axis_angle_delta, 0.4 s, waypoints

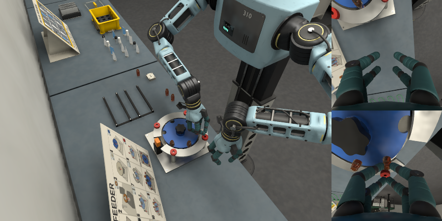R 317 110 957, -12 32 -94, -93 -37 0, 9, tips 18 -12 131, 19 13 130, -19 5 130, -19 -7 131. L 352 281 1031, 0 0 -100, -95 31 0, 28, tips 19 22 131, 19 -22 132, -19 -22 131, -19 22 131. Base. Camera 718 538 1753, -31 -57 -76, -87 50 -2

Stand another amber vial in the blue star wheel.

right position: 0.0 0.0 -0.5; gripper: 0.0; thumb: 0.0 0.4 -0.2; index: 0.0 -0.7 -0.3; middle: 0.0 -0.7 -0.3; ring: 0.0 0.7 -0.3
left position: 0.0 0.0 0.0; rotation: 0.28 0.96 -0.09 0.1; gripper: 2.8; thumb: 0.0 0.0 0.0; index: 0.0 -0.1 0.0; middle: 0.0 0.0 0.0; ring: 0.0 -0.1 0.0
base: 0.0 0.0 0.0
